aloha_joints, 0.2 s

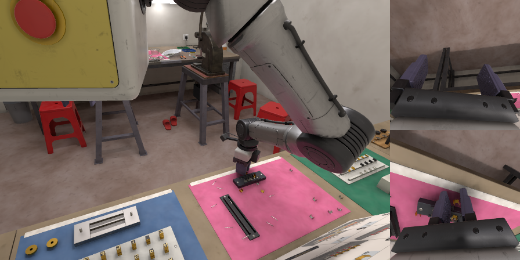R joints -19 45 -11 95 40 -68 -38, 272 -451 19, 0 0 -100, 77 -64 0, 21. L joints 34 22 -40 86 37 -100 35, 537 187 182, 0 0 -100, 0 -100 0, 94. Torso joints 545. Base. Camera -339 -189 554, 86 -11 -51, -10 -99 3
[0.598, 0.385, -0.691, 1.496, 0.653, -1.750, 0.607, 1.00, -0.329, 0.784, -0.189, 1.666, 0.700, -1.184, -0.659, 0.22, 0.545, 0.000, 0.000, 0.000]

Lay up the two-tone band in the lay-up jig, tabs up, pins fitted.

[0.598, 0.385, -0.691, 1.496, 0.653, -1.750, 0.607, 1.00, -0.328, 0.783, -0.190, 1.668, 0.698, -1.185, -0.657, 0.20, 0.545, 0.000, 0.000, 0.000]
